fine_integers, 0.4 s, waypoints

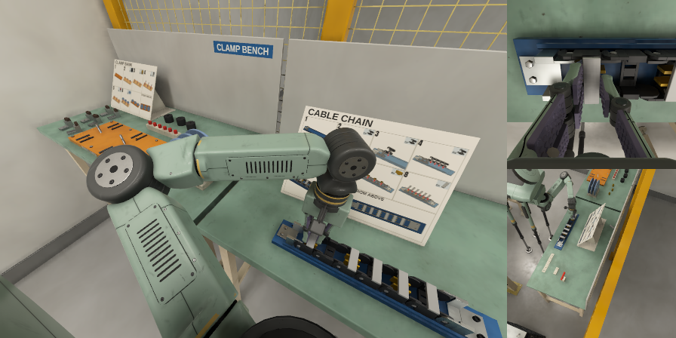R 524 4 67, 0 0 -100, -11 -99 0, 17. Base. Head 25 40. Camera 233 36 491, 69 32 -64, 42 -91 0
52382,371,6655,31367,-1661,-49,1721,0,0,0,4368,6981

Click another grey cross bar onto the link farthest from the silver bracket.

52381,371,5333,31361,-1665,-47,838,-2,-4,0,4361,6980
